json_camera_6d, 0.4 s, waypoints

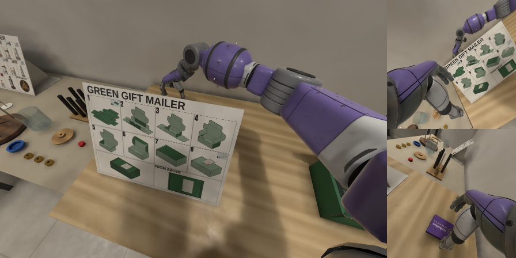R -89 -144 630, 0 62 78, -90 -35 28, 80, tips 15 -1 124, 24 94 126, 6 94 125, -10 40 66. L -322 1 166, 0 62 79, -34 74 -58, 69, tips 15 -5 125, 24 -89 125, 6 -89 125, -10 -40 66. Base. Head -20 52. Camera 1264, 0 -62 -79
{"right": {"position": [-0.089, -0.144, 0.630], "rotation": [-0.444, 0.703, -0.556, -0.896, -0.346, 0.278], "gripper": 0.080, "thumb": [0.015, -0.001, 0.124], "index": [0.024, 0.094, 0.126], "middle": [0.006, 0.094, 0.125], "ring": [-0.010, 0.040, 0.066]}, "left": {"position": [-0.322, 0.001, 0.166], "rotation": [0.941, 0.266, -0.209, -0.338, 0.740, -0.582], "gripper": 0.069, "thumb": [0.015, -0.005, 0.125], "index": [0.024, -0.089, 0.125], "middle": [0.006, -0.089, 0.125], "ring": [-0.010, -0.040, 0.066]}, "base": [0.000, 0.000, 0.000], "head": [-0.350, 0.907]}

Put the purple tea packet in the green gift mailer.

{"right": {"position": [-0.090, -0.112, 0.686], "rotation": [-0.404, 0.721, -0.563, -0.915, -0.318, 0.249], "gripper": 0.080, "thumb": [0.015, 0.000, 0.124], "index": [0.024, 0.094, 0.126], "middle": [0.006, 0.094, 0.125], "ring": [-0.010, 0.040, 0.066]}, "left": {"position": [-0.322, 0.001, 0.166], "rotation": [0.941, 0.265, -0.210, -0.338, 0.740, -0.581], "gripper": 0.069, "thumb": [0.015, -0.005, 0.125], "index": [0.024, -0.089, 0.125], "middle": [0.006, -0.089, 0.125], "ring": [-0.010, -0.040, 0.065]}, "base": [0.000, 0.000, 0.000], "head": [-0.349, 0.907]}
